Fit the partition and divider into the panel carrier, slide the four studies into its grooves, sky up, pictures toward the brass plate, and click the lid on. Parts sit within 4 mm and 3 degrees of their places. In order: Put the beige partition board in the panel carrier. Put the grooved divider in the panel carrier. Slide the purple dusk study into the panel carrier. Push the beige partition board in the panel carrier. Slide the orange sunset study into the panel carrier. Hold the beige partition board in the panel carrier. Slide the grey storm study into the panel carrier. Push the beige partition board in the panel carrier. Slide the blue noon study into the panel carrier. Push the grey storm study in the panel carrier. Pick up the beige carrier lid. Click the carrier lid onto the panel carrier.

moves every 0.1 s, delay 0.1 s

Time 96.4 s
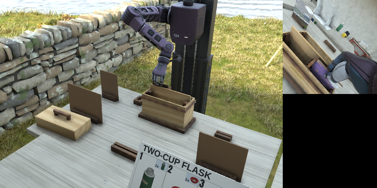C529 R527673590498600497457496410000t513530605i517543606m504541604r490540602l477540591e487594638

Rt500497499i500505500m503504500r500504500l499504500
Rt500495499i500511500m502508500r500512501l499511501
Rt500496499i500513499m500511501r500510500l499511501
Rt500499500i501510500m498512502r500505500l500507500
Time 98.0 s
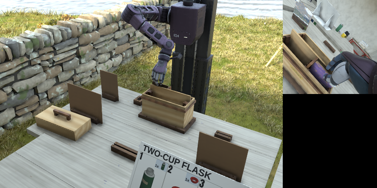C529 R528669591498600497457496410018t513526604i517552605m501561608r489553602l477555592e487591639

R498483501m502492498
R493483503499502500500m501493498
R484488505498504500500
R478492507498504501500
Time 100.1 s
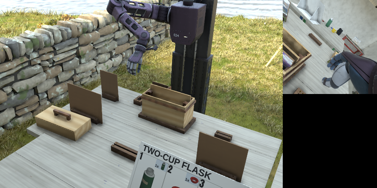C529 R492662607497600493450493414031t512517604i517561605m503561605r489562602l477563592e463588671

R461503523499500501500e483526558
R461502522e490520554
R461502522e495515551
R461502523500501500500
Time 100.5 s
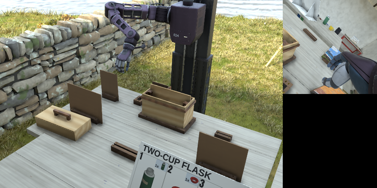C529 R475663617496600492450492414031t512517604i517561605m503561605r489562602l477563592e456599694

R462502522
R465502521e504510537
R470501517
R476501514
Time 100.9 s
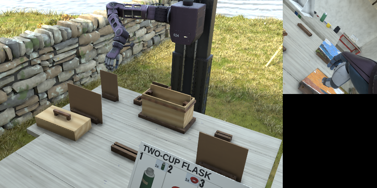C529 R460664626497600493449492414031t512517604i517561605m503561605r489562602l477563592e456603712

R484500508499500501500
R490500505
hold
R499499500
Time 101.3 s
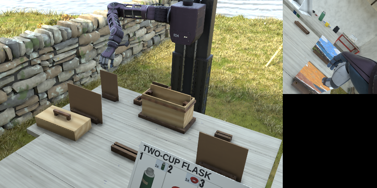C529 R453665630496600492449491414031t512517604i517561605m503561605r489562602l477563592e458605719

hold
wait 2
R501502500
R502504500
R502508499
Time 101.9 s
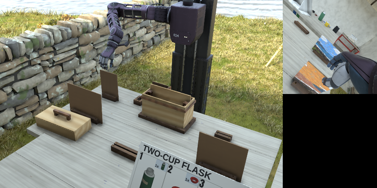C529 R453665630496600492449491414031t512517604i517561605m503561605r489562602l477563592e458605719

R501511499
R501515498
R501516498500499500500
R501515499
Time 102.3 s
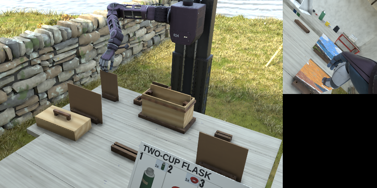C529 R453669630496600492449491414031t512517604i517561605m503561605r489562602l477563592e457606717

R501513500
R502509499
R501506499
hold
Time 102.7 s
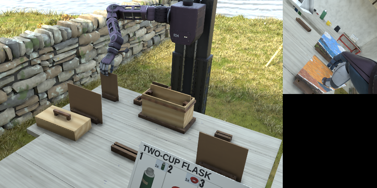C529 R453675629496600492450491414031t512517604i517561605m503561605r489562602l477563592e457607715

hold
hold
Rt501504500i500495500m500495500r500495500l500496500
hold
Ri500495500m500495500r500495500l500496500
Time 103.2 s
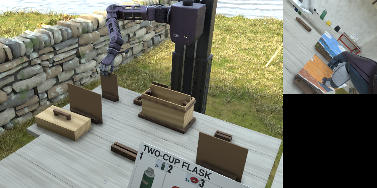C529 R453675629496600492450491414029t512518604i517560605m503560605r489561602l477563592e457607715

Rt500503500i500495500m500495500r500495500l500495500
Rt500503500i500495500m500495500r500495500
Ri500495500m500495500r500495500l500495500
Rt500503500i500495500m500495500r500495500l500495500
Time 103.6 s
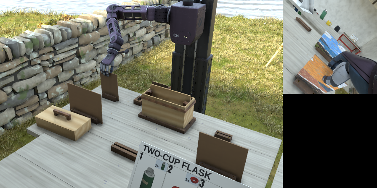C529 R453675629496600492450491414018t513523604i517553605m503553605r489554602l477556592e457607715

Rt500503500i500495500m500495500r500495500l500495500
Rt500503501i500495500m500495500r500494500l500495500
Rt500504501i500494500m500495500r500494500l500494500
Rt500505500i500494500m500495500r500495500l500494500
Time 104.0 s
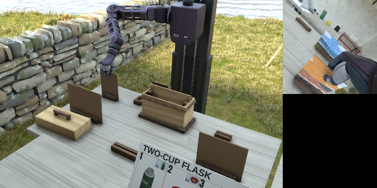C529 R453675629496600492450491414009t513526604i517547606m503547605r489547602l477550592e457607715

Rt500506500l500495500
Rt500507500
Rt502518493i499490496m500495497r501495500l500495500
Rt504534480i498481490m501491494
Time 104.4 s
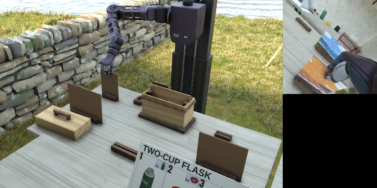C529 R453675629496600492450491414001t513529606i517543606m503543606r489543603l477544592e457607715

Rt507543467i498474484m501487491r502492496
Rm501488493r502491495l501497499
Rt507543469i497474484m501487493
R501499499500500500500m500487493r501492496
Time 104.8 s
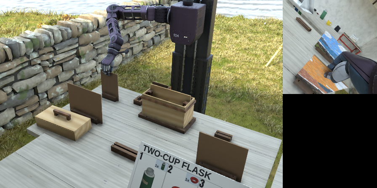C529 R453676629496600492450491414000t513532604i517542605m504542604r490541603l477541592e457607715

R501498500
R501497500
R501494500
R502491500m501488493r503492496l502498499
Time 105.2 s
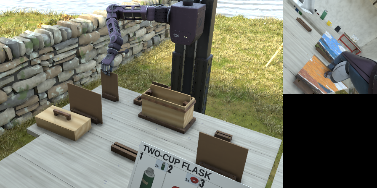C529 R453675629496600492451491413000t513531604i518541605m504541605r488540603l477540592e457607715

R502488500
R501484500
R501481500
R501479500
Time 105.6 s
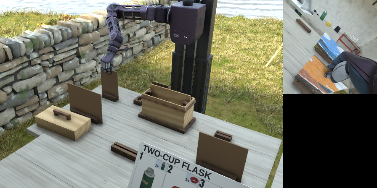C529 R453671629496600492451491413000t513531604i518541605m503541605r489540603l477540592e457606717

R502476500
R503474498i497472483m502490494l499499499
R505472497
R508471497
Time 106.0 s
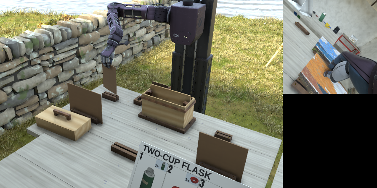C529 R453661629496600492450491414000t516532604i518543606m503540604r490536601l478538591e458604719

R513470495t503541470i497470482r501497498
R518470492500498500500
R523471489
R526472487501497500500i497470481r500498499
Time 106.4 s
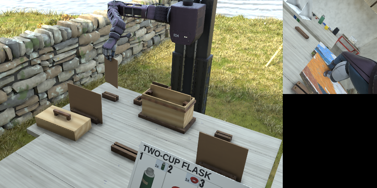C529 R458649627496600491451491413000t516533604i518544606m502539604r490536601l478538591e458601718

R526474487
R526476487500498500500
R525478489500498500500
R524479489500498500500
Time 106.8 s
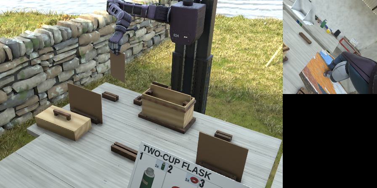C529 R468639622496600492454491412000t516533604i518543606m502540604r490536601l478538591e457596711

R521481490500498500500
R519483491500498500500
R517486492500498500500t502541470m502490494
R515487493
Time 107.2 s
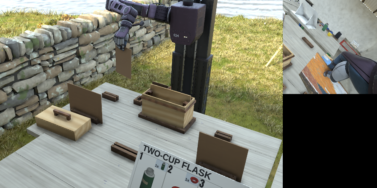C529 R477631618496600492456491411000t516533604i518543606m502540604r490536601l478538591e457591704

R512489495500499500500
R510491496500499500500
R508494497
R505496498
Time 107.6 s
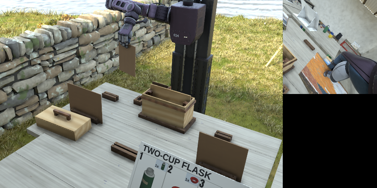C529 R481626615497600492458491410000t515533604i518543606m504540605r490536601l478538591e458588700

R503498499t501541470
R502499499
hold
hold
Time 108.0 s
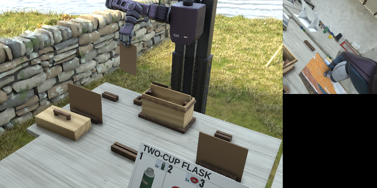C529 R483626615497600492458491410000t515533604i518543606m504540605r490537601l478538591e458587698

hold
R503499499
R506499498
R510499496500499500500
R513500493e502493490
R517500491e504487486
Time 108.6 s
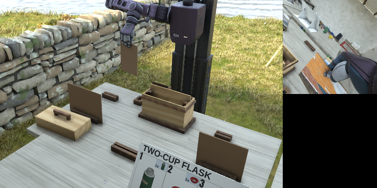C529 R484625614497600492458491410000t515533604i518543606m504540605r490537601l478538591e458587697

R520500489500499500500t500541471i496469481e506485482
R525499486e509482476
R528499484499498500500e512479474
R533499483e515480470
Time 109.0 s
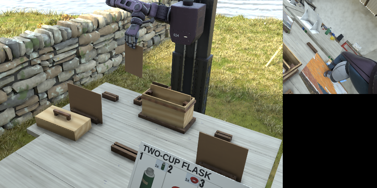C529 R492626609497600492459491409000t515532604i518543606m504540605r489537601l478538591e460581689

R536499482499498500500e518480467
R537500481e522479466
R537499480500498500500e523482466
R537499480500498499500e522489466
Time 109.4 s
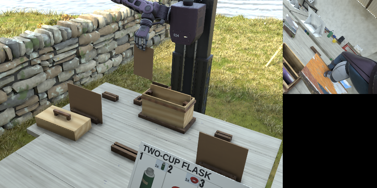C529 R505626601497600491462490408000t515532604i518543606m504540605r489537602l478538591e468572675

R537500481e523492467
R537500481499498499500e528487470
R537499481499498500500e531486472
R537498480499498500500e531490473
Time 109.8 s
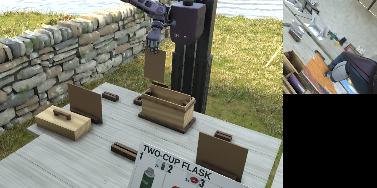C529 R520626593499600491464491407000t515532604i518543606m504540605r489537602l478538591e478567661

R538499480499498500500
R537500481
R536500481500498500500
R534499482t499541470m501490494
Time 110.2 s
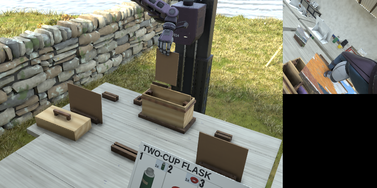C529 R535626584498599490466490406000t515532604i518543606m504540605r489537602l478538591e491564649

R530499484499498499500
R526499487
R523499489
R518500492500499500500m502489493
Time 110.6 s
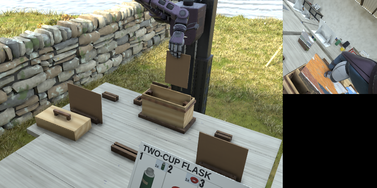C529 R548625577500599490468490406000t513532604i518543606m502540605r489538602l478538591e501566641

R514500494
R510499496
R507499497
R504499499499500500500e500504498
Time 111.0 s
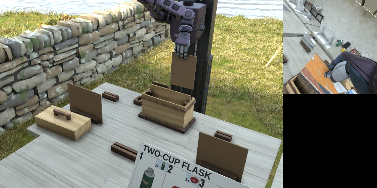C529 R554626574500599490469490405000t513532604i518543606m504541605r489538602l478538591e506567638

Rm501490494r502495498
hold
hold
Rt500541471m502488493
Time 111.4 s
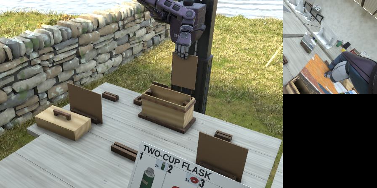C529 R554625574500599489469490405000t513532604i518543606m502540605r490538603l478538591e506568637

hold
R500501500
R500502500m500490494r501495497
R500504500500501500500e499506496
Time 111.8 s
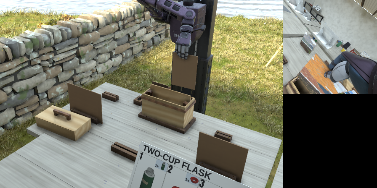C529 R554626574500599489469490405000t513532604i518543606m504541605r490538603l478538591e506568637

R501506500501502500500e499510494
R500508500501503501500e499512494
R500510500e499513494
R500511500e498513494
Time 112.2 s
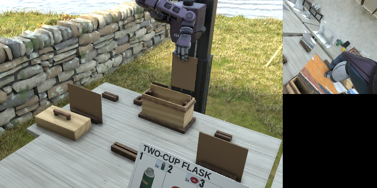C529 R554628573499600490467491406000t513532604i518543606m506541605r489538602l478538591e506571636

R500512501500501500500e497514494
R499512501e497514495
R499511501500501500500e497512496
R500510501
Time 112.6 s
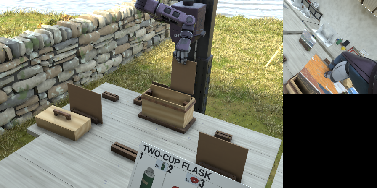C529 R554633573499600490465490407000t513532604i518543606m506541605r489538602l478538591e504577633

R501508501
R501507501
R500505501
R501503501
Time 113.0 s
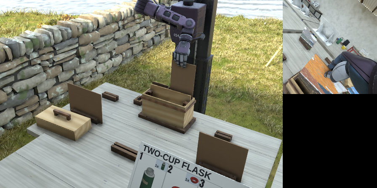C529 R553637573498600490465490407000t513532604i518543606m506541605r489538602l478538591e504580632

R501502501
hold
hold
hold
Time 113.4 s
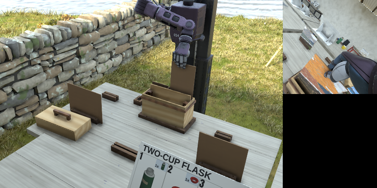C529 R553638573499600490465490407000t513532604i518543606m506541605r489538602l478538591e504580632

R500500500500501500500
R500501500500502500500t501541471r502494497
R500502501
R500502501e496508499
R500503501e496512498
